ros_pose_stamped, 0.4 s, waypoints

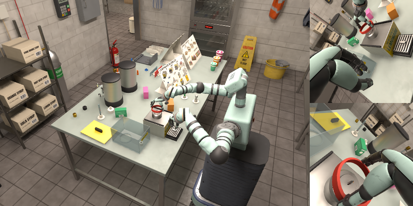R 619 73 215, 5 8 -100, 100 -1 5, 81, tips 16 -13 102, 18 88 104, 4 92 105. L 383 310 322, 0 0 -100, -87 50 0, 18, tips 13 -24 104, 18 -55 106, 3 -54 105. Base. Camera 30 1288 1314, 35 -71 -61, -89 -45 0
right_pose: {position: {x: 0.6189, y: 0.0728, z: 0.2153}, orientation: {x: -0.710, y: -0.702, z: -0.044, w: 0.009}}
right_gripper: {position: 0.0806}
right_thumb: {thumb_x: 0.0162, thumb_y: -0.0130, thumb_z: 0.1023}
right_index: {index_x: 0.0180, index_y: 0.0883, index_z: 0.1045}
right_middle: {middle_x: 0.0040, middle_y: 0.0920, middle_z: 0.1050}
left_pose: {position: {x: 0.3825, y: 0.3101, z: 0.3222}, orientation: {x: -0.501, y: 0.865, z: 0.000, w: 0.001}}
left_gripper: {position: 0.0181}
left_thumb: {thumb_x: 0.0130, thumb_y: -0.0240, thumb_z: 0.1043}
left_index: {index_x: 0.0176, index_y: -0.0549, index_z: 0.1055}
left_middle: {middle_x: 0.0029, middle_y: -0.0544, middle_z: 0.1054}
base: {forward: 0.0000, left: 0.0000, turn_left: 0.000}

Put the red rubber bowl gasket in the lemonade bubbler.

right_pose: {position: {x: 0.6210, y: 0.0752, z: 0.1903}, orientation: {x: -0.707, y: -0.705, z: -0.049, w: 0.012}}
right_gripper: {position: 0.0758}
right_thumb: {thumb_x: 0.0163, thumb_y: -0.0068, thumb_z: 0.1042}
right_index: {index_x: 0.0177, index_y: 0.0841, index_z: 0.1063}
left_pose: {position: {x: 0.3828, y: 0.3089, z: 0.3225}, orientation: {x: -0.501, y: 0.865, z: 0.000, w: 0.001}}
left_thumb: {thumb_x: 0.0128, thumb_y: -0.0240, thumb_z: 0.1043}
left_index: {index_x: 0.0175, index_y: -0.0556, index_z: 0.1052}
base: {forward: 0.0000, left: 0.0001, turn_left: 0.000}
